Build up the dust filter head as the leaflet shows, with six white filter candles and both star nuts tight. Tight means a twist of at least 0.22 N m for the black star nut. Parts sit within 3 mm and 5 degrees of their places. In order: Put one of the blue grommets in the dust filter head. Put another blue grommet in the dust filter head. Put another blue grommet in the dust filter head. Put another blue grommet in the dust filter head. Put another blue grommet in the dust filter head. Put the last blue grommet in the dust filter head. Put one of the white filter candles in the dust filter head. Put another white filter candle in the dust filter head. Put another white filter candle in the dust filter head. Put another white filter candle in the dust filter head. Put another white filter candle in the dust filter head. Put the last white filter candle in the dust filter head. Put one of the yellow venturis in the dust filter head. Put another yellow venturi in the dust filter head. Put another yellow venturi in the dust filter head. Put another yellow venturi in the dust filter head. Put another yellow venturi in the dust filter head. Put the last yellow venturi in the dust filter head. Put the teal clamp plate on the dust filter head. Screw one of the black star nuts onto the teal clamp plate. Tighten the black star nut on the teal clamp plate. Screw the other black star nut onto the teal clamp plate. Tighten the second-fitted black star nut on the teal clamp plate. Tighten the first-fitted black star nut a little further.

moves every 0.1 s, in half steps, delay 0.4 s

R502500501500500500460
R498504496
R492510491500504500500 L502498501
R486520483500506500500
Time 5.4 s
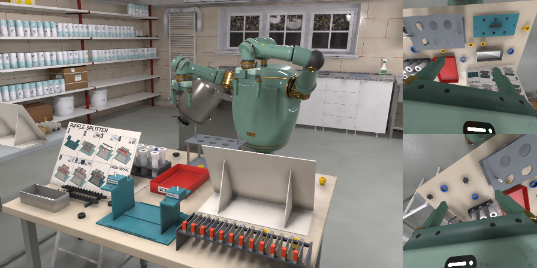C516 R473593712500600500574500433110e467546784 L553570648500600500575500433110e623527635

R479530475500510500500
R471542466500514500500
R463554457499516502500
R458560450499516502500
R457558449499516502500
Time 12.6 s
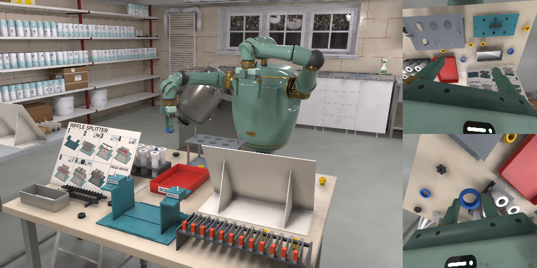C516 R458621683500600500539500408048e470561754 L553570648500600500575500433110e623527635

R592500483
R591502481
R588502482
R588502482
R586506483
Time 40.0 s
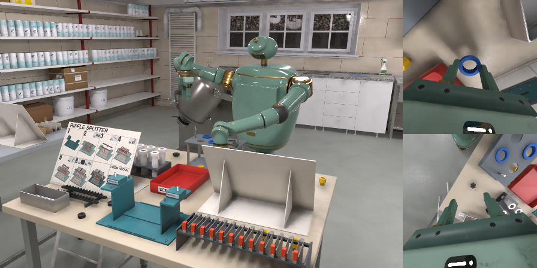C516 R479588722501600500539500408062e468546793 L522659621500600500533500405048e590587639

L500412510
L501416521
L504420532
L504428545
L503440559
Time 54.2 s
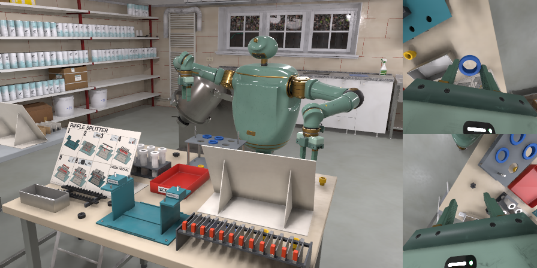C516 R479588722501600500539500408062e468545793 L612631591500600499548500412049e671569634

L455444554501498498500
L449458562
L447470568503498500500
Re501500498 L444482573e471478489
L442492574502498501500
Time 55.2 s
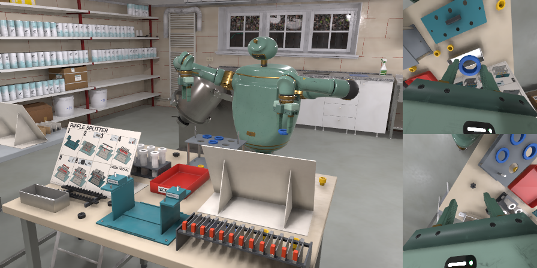C516 R479588722501600500539500408062e468546793 L590604619500600499551499414049e662558630

L443500575
L443500575502498501500
L442500574
L443500572
L442498574502498501500
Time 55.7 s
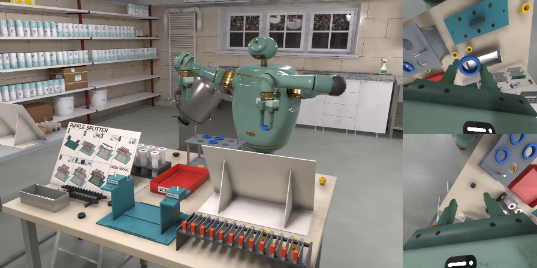C516 R479588722501600500539500408062e468545793 L573604639500600499552499415049e646554626

L440498575
L440500575502498501500
L441506571
L445518566
L451534563e423520524
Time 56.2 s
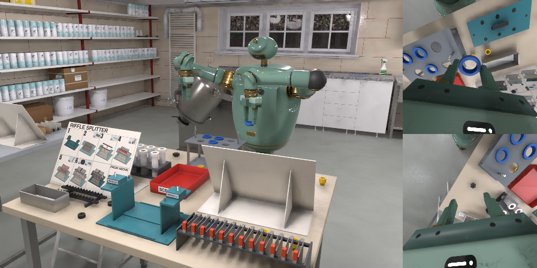C516 R479588722501600500539500408062e468545793 L557604659500600499554499416049e625548626

Re498504499 L461552551
L471564535
L483566517
L492558506
L500550503
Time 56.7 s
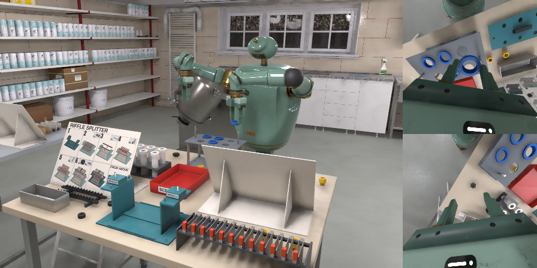C516 R479588722500600500539500408062e468545793 L543610677501600500554499416049e601546633

L500540500
L500528500
L501518498
L501510498
hold
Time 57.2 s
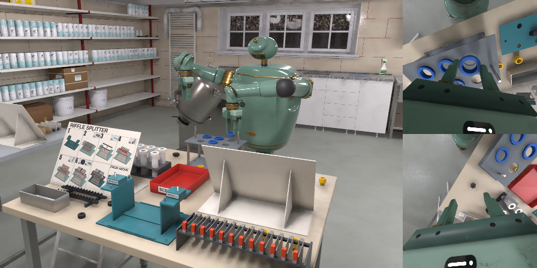C516 R479588722501600500539500408062e468546793 L539626681500600500554500416049e594557635

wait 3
L502500501
L502504501
L502508501
L501510498
L501508498
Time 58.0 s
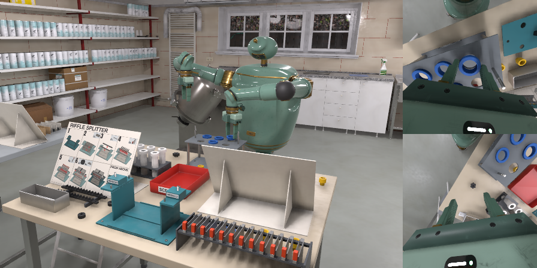C516 R479588722501600500539500408062e468546793 L539629680500600500554500416049e594561634

L503506500
L503508500500498500500
L500508500
L500498500500500500500
hold
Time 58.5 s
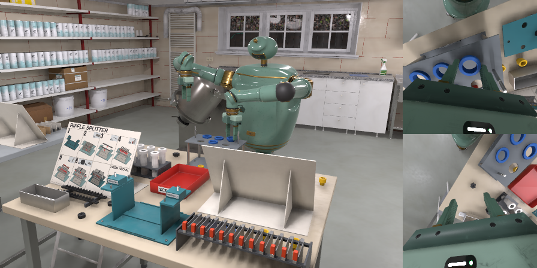C516 R479588722501600500539500408062e468546793 L539632680500600500554500416049e594562634

hold
hold
hold
L502500501
hold
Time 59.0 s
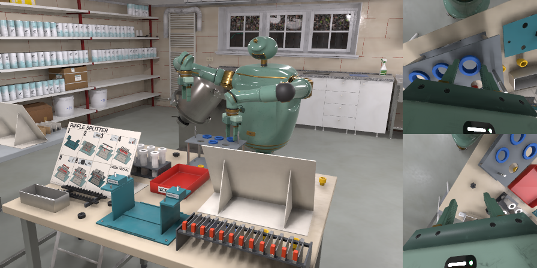C516 R479588722501600500539500408062e468546793 L539632680500600500555500416049e594562634

L502500501501500498500
L500500503
L502504501
L502506501
L500506500
L500506500
L500506500
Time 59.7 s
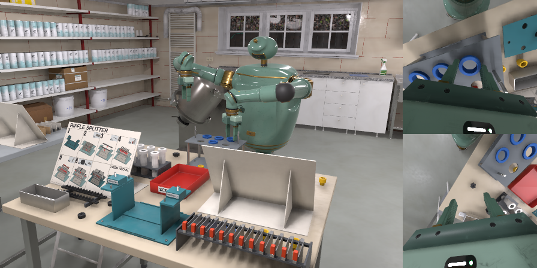C516 R479588722501600500539500408062e468546793 L539632680501600500555500416049e593562634

L502508501
hold
L500500500
hold
hold
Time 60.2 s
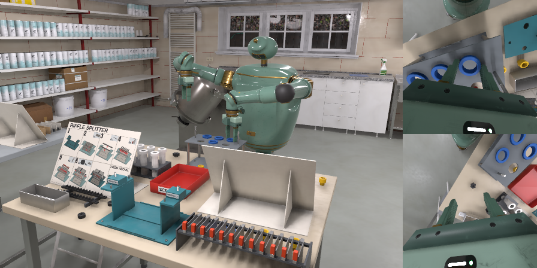C516 R479588722501600500539500408062e468546793 L539634680500600500555500416049e593563634

hold
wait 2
L502500501500500500514
L502500501500500500511
hold
hold
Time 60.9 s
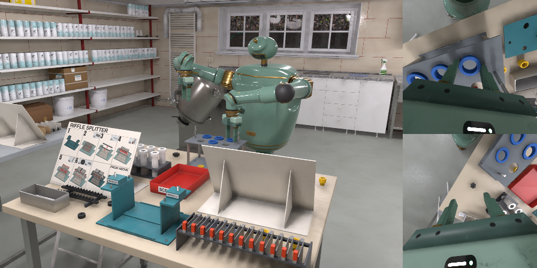C516 R479588722501600500539500408062e468546793 L539634680501600500555500416049e593563634

L500496500
L500486500
L500472500
L503456500
L503440500
L500424500
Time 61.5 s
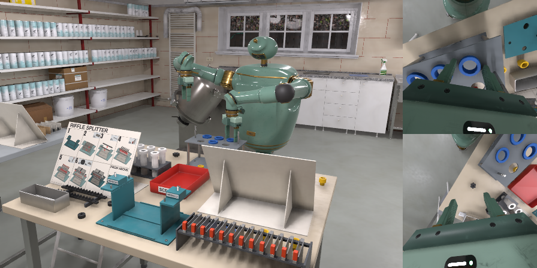C516 R479588722501600500539500408062e468546793 L539634681501600500555500416060e593563634

L503414497
L508410491500502500500
L515414479500504500500
L526424462501506498500e547464490
L538438448501508498500e559480482
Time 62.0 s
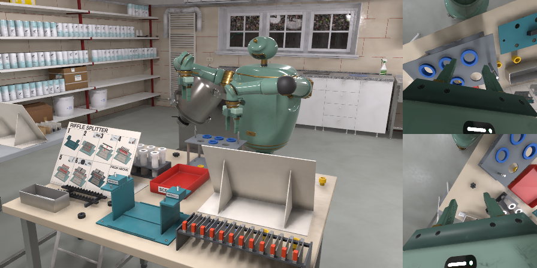C516 R479588722501600500539500408062e468546793 L539619680500600500555500416060e595553635

L547454437498510499500e568490478
L553468432498510499500
L555476431500510500500
L555480431500510500500
L550482433500510497500
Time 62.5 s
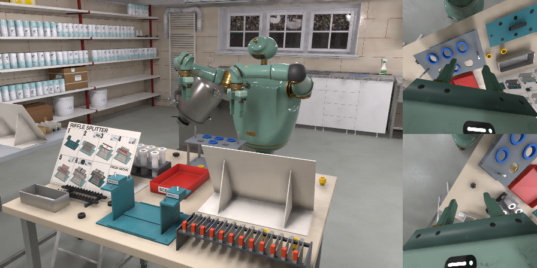C516 R479588722501600500539500408062e468546793 L545598672500600501551501414060e606541633

L545484439500508497500
L538486451498506499500
L529490462498504499500
L520494473
L514496483
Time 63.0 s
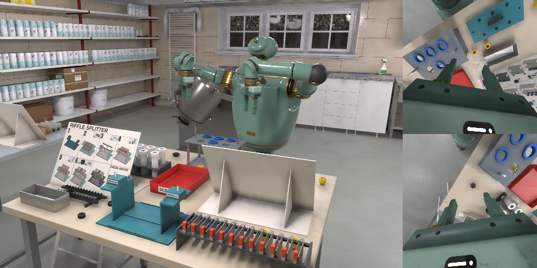C516 R479588722501600500539500408062e468546793 L559590654500600501542501409060e627542628

hold
L501498498
hold
hold
R502496501 L502498501
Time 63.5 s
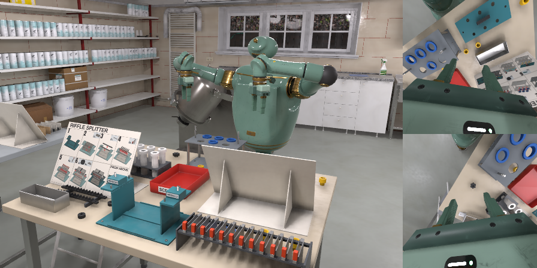C516 R479588722501600500539500408062e468546793 L566588644500600501539501408060e636543627

R502488501e502492501 L502488504e502486504
R502474501e503478500 L502474504e504464508
R502460501e504464501 L502460501e504448511
R502450501e506456502 L502450501499500502500e505442512
R502454501e506458502 L502452501e504446511
R502460501e504460501 L500460500e501452508
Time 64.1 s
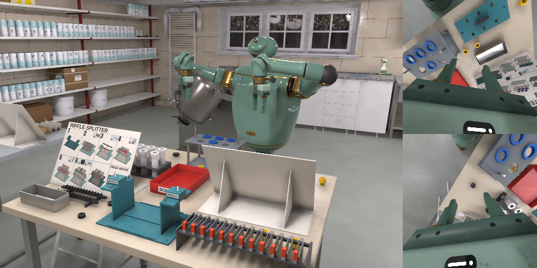C516 R479587722501600500539500408062e468545793 L567587644500600501539500408060e637542628

R500460500e504458501 L500460500e501452508
R500460500e504458501 L500460500e502454507
R500458500e504458501 L502458501e502454507
R500458500e504458501 L502458501e499454507
R500462500e503460503 L500460500e501456506
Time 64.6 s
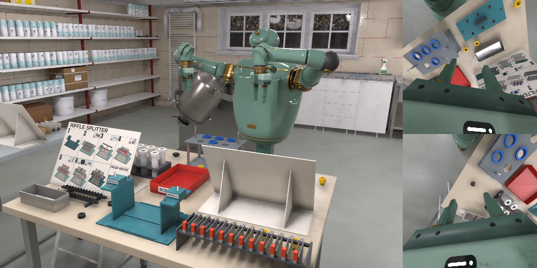C516 R479576722501600500539500408062e470534793 L567575644500600500539500408060e638527631

R500460500e503460503 L500460500e501454506
R500462500e502460501 L500464500e501454506
R500474500e502466501 L500476500e499462504
L500490500e499480502
L500498500501500498500
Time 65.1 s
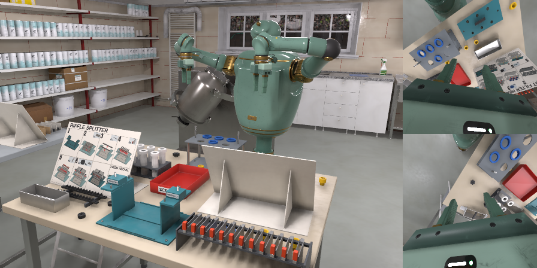C516 R479564722501600500539500408062e471522793 L567563644500600500539500408060e638514633

hold
hold
hold
hold
B499502500
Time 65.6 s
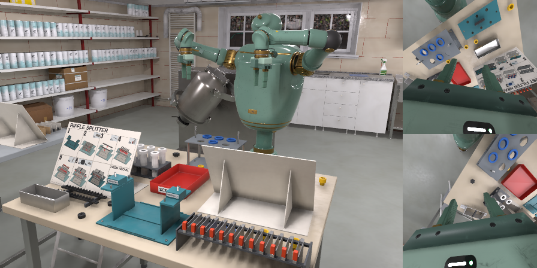C516 R479559722501600500539500408062e471515793 L567558644500600500539500408060e638506633

B498506500
B496510500
B494514500
B492519500
B490523500
